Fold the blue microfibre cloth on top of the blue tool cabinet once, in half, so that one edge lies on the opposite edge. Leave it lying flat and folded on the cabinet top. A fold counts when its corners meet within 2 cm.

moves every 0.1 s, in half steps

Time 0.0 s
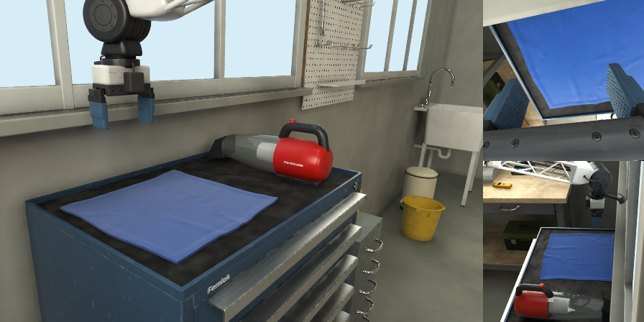C516 R441534428500600500561500580094e584432393

R500500500500500500490
R516500501500504500500
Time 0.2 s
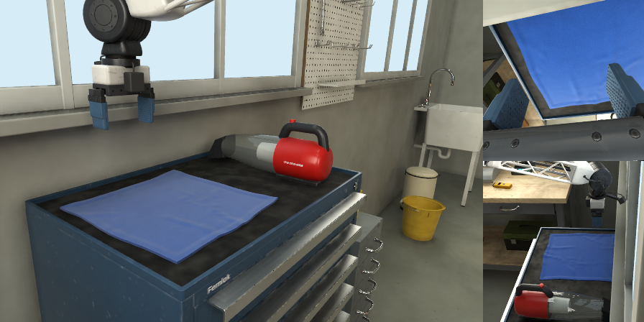C516 R441534428500600500561500579092e584432393

R538500504500512500474
R564502506500522500500
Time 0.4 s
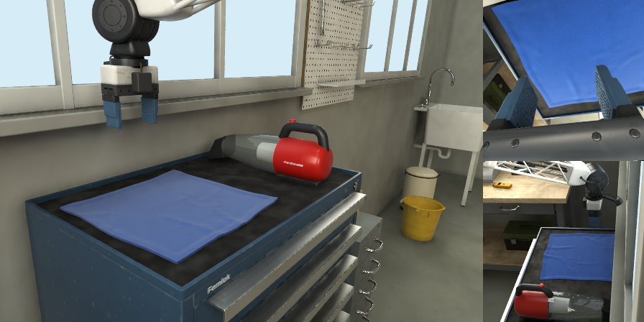C516 R446534428500600500565500576068e587430392

R585506508500528500484
R596508510500530500500
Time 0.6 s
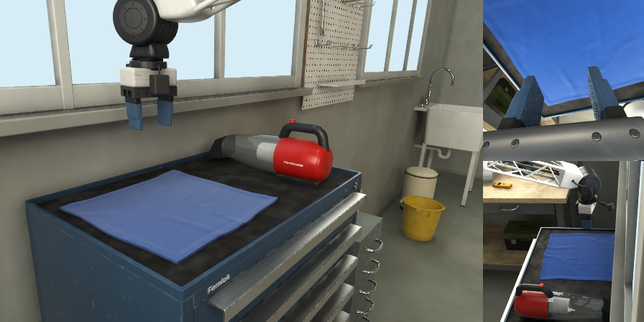C516 R456535429500600500573500568054e595428391

R598510512500530500489
R596516510500528500500
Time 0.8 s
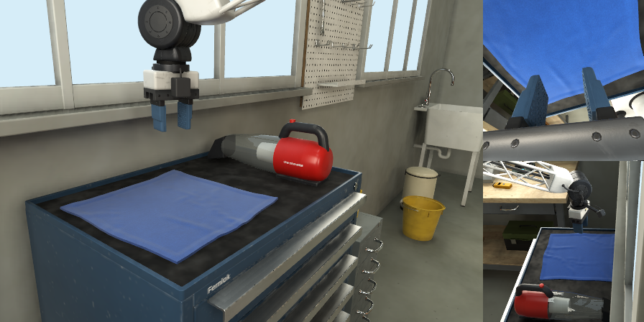C516 R467536430499600500581500559044e603425390

R595518509499528499492
R595520512499526499500
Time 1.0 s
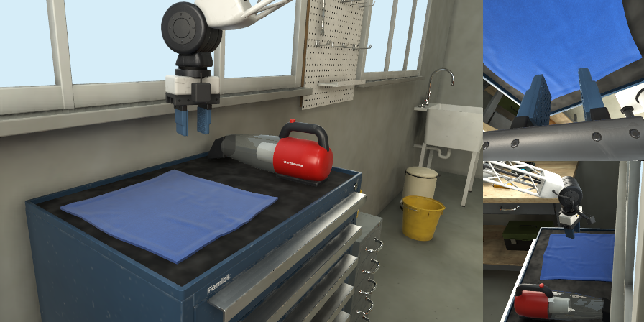C516 R477539432499600500586501551036e611423389

R593522510501526499500
R592526509501524499500
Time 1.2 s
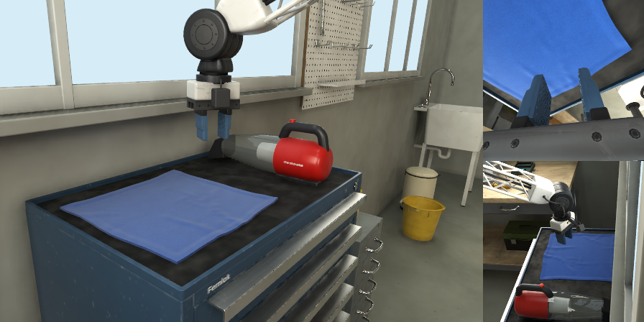C516 R487541433500600500591500542036e618422387

R593530510499524499500
R591536510500522500500
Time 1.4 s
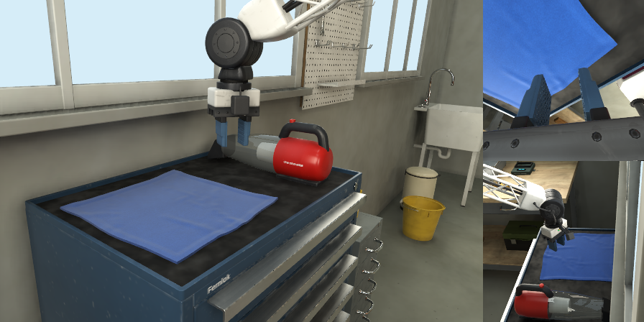C516 R495544433500600500593500536036e625421386

R584544509500520500500
R579554508500516500500
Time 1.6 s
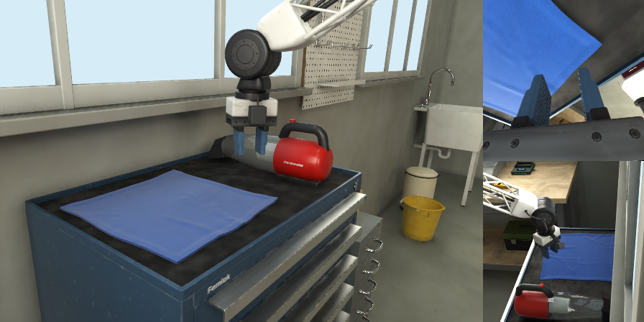C516 R506550435499600500596501527036e631421384

R574562508500514497500
R561558506501512499500
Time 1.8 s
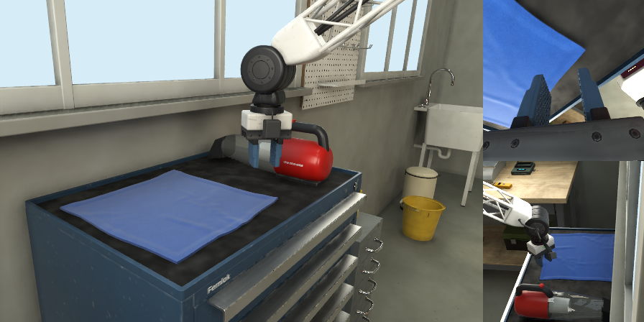C516 R514557435500600500597500523036e633421383

R545546505500510500500
R528528503
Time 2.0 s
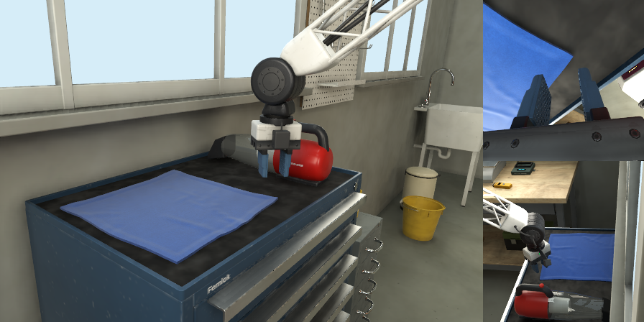C516 R518561436500600500598500519036e635421383

R510510501
R503502500
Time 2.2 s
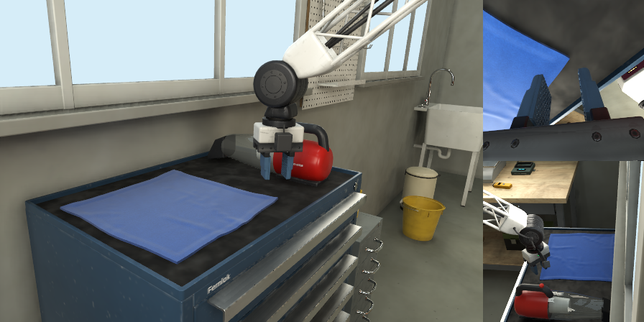C516 R519562436500600500598500519036e635421383

R500500500
hold
R500510500
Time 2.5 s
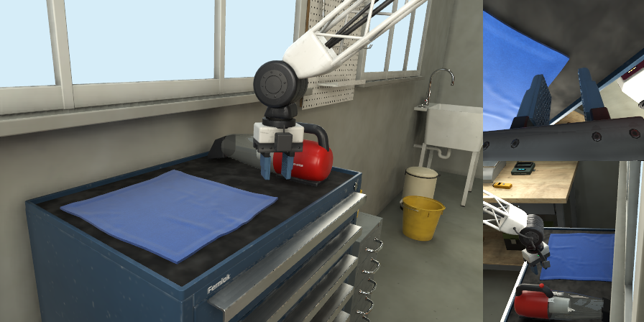C516 R519562436500600500598500519036e635421383

R499526501
R500544503
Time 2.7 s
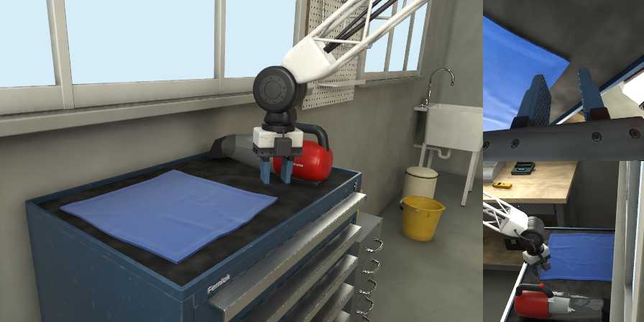C516 R519565436500600500598500519036e633421384

R499556504
R500552503
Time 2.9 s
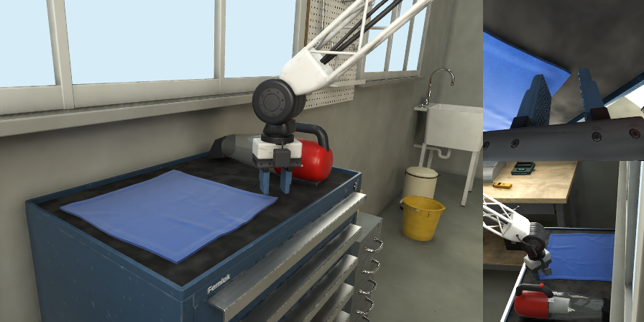C516 R519572437500600500598500519036e630422386

R499536501
R499518501
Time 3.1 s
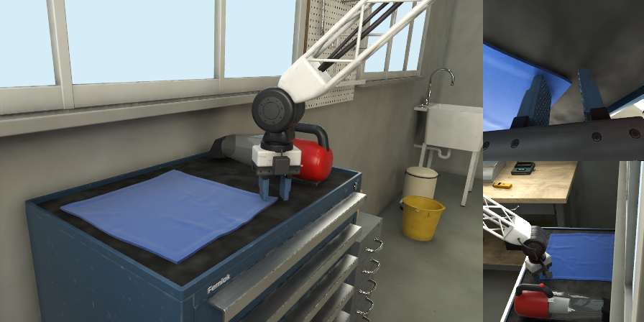C516 R519575437500600500598500519036e627423387

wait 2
R500502500500500500485
R499502499
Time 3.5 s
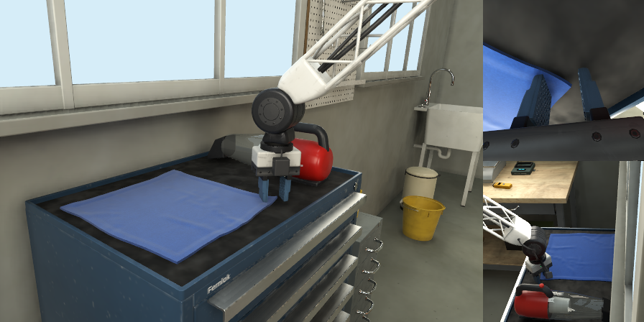C516 R518575437500600500598500519036e627423387

R496504499501500499473
R493502499
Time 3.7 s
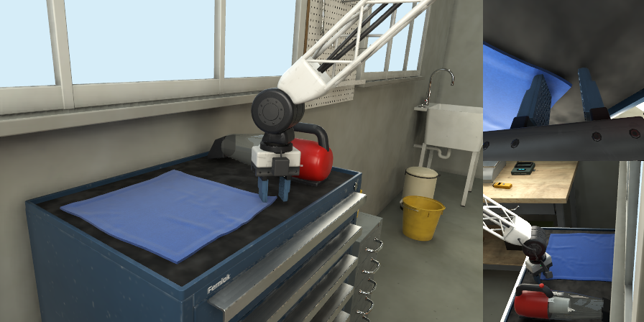C516 R518575437500600500598500519035e626423387

R493502499500500500465
R493504499
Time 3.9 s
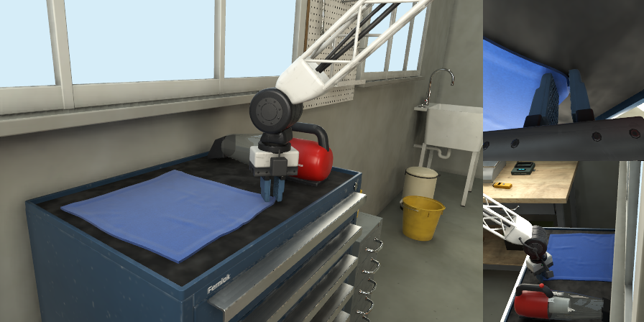C516 R517575437500600500598500519010e626423387

R493502499
R493502499
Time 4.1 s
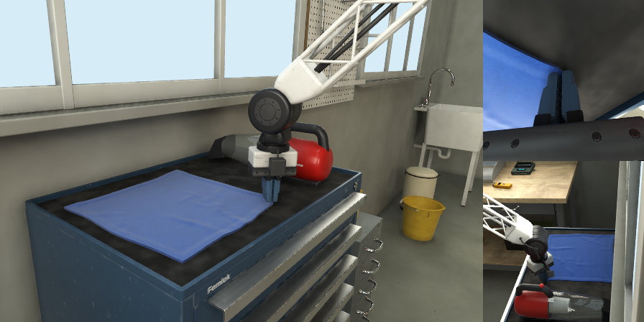C516 R516575436500600500598500519003e625423387

R493504499
R493504499
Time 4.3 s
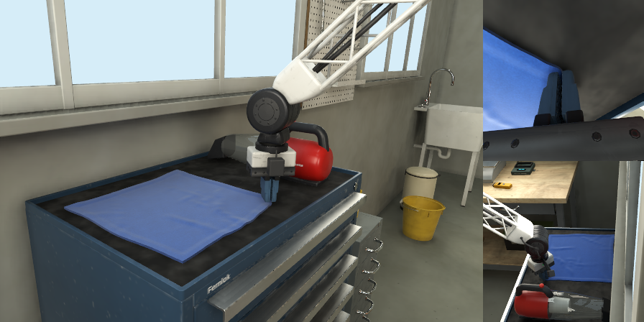C516 R516575436500600500598500520003e624424388

R496502499
R497502500
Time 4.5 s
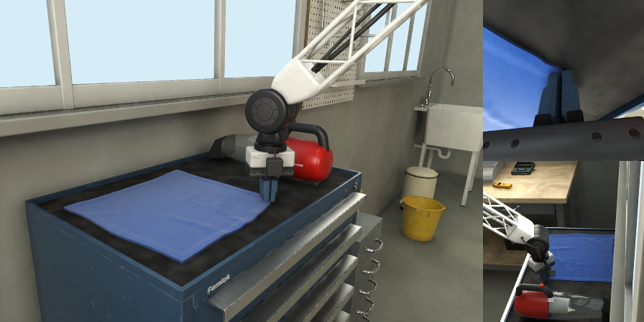C516 R515575436500600500598500520003e624424388

R497498500
R496486501
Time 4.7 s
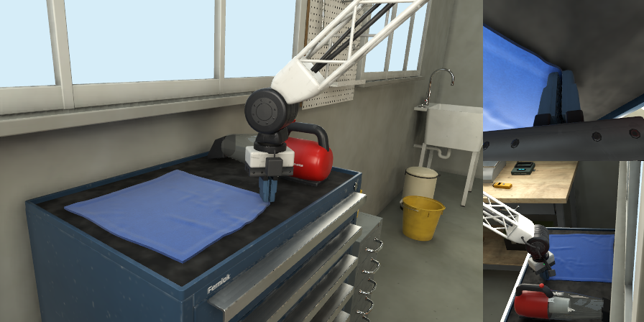C516 R515575436500600500598500520003e624424388

R494470503
R493452504
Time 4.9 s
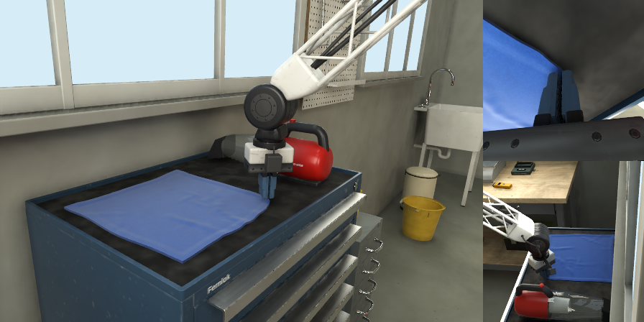C516 R514572436500600500598500520003e625423387

R493440504
R493440504
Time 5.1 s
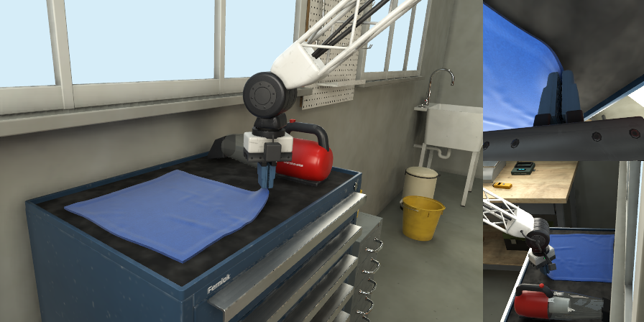C516 R513565437500600500598500519003e629422386

R494450506
R496472504
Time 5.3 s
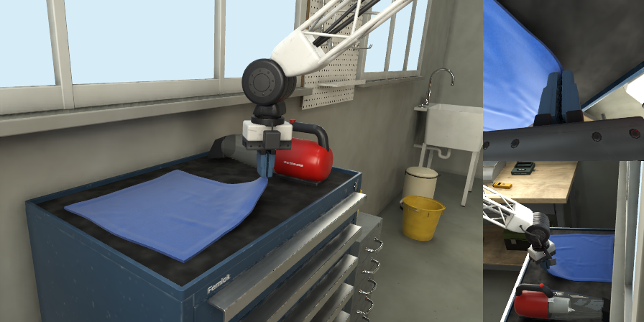C516 R513560437500600500598500519003e631422385

R499490501
hold
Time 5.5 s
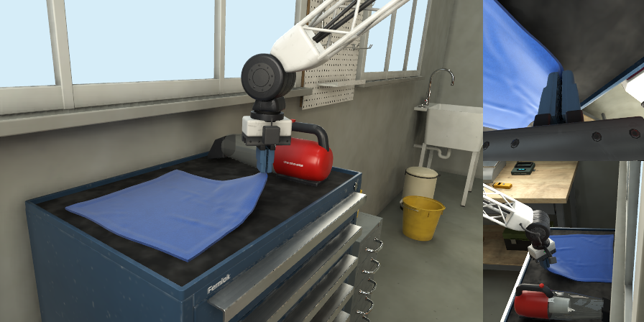C516 R513559438500600500598500519003e631421385

hold
hold
R489466494
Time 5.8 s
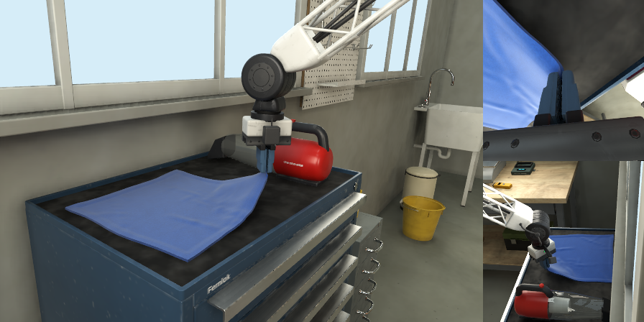C516 R513559438500600500598500519003e631421385

R476432488
R466418472499498499500
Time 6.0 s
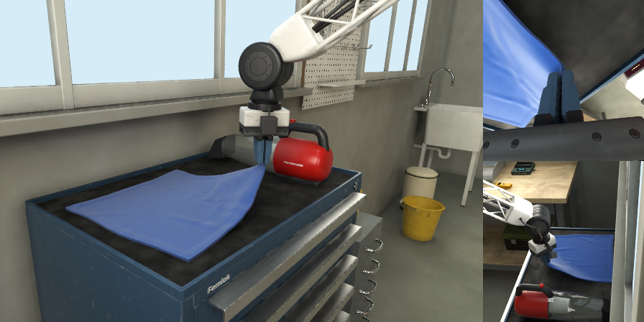C516 R510551436499600500598500519003e634421383

R459424457499494499500
R454440444500482500500
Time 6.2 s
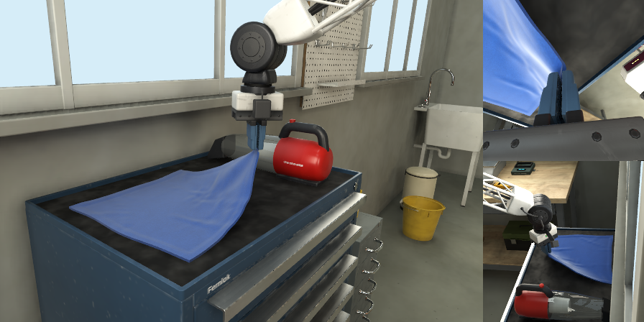C516 R506543432500600500598500521003e635420382

R454462435500470500500
R458480434500464500500
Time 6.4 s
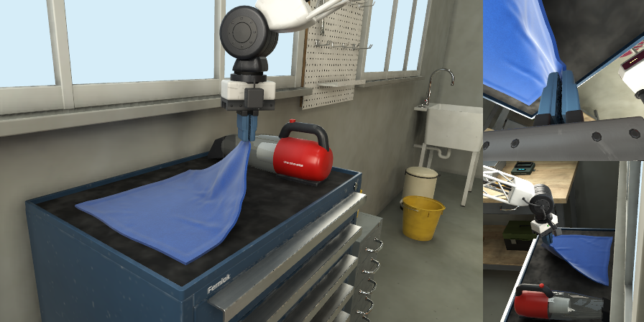C516 R501539425500600500595500532003e634420381

R460488435499462499500
R458498437501464496500
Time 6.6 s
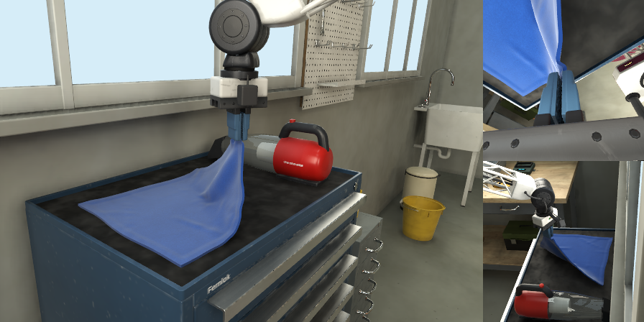C516 R496537418500600500589499545003e633420381

R460506438506464491500
R463510441508466489500
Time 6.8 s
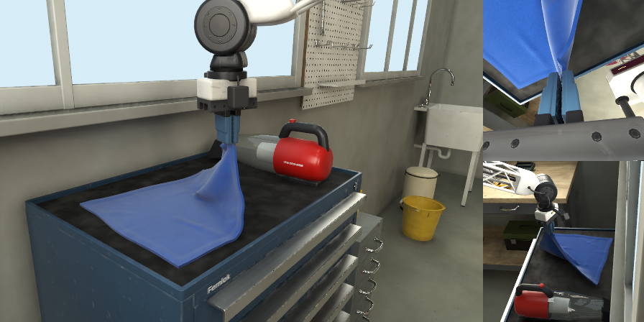C516 R492538411503600503583496556003e629420381

R464512445510468487500
R467516448511468486500
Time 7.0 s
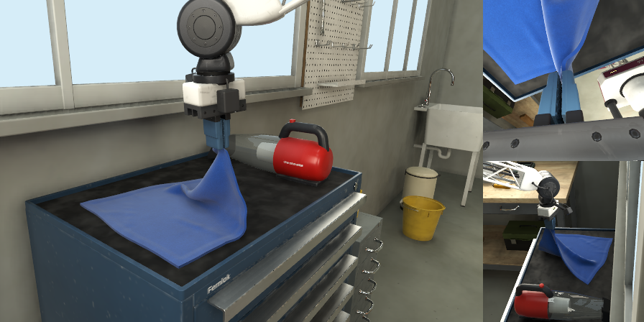C516 R488539405508599507575490565003e624421381

R471516449513466487500
R473520451513466490500
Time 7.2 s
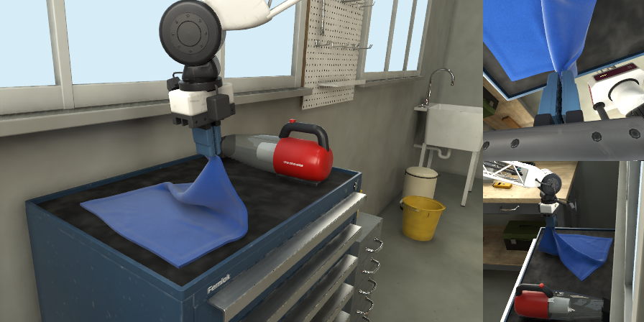C516 R485541400511598513565483574003e619422380

R477524452513466493500
R478528454514466491500
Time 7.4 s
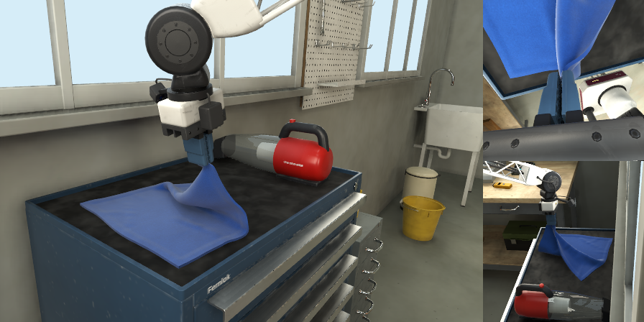C516 R482543395512597519555477580003e615423378

R481532456514466491500
R484534459514466491500
